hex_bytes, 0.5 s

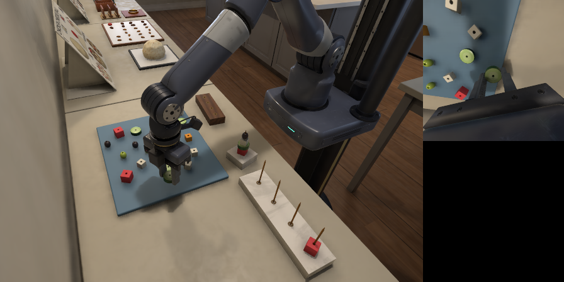R -87 523 449, 0 100 0, 81 0 -59, 34. Base. Camera 590, 3 66 75, 100 -5 0

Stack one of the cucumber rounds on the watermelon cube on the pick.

8A1C346A5800800800B7D800800800
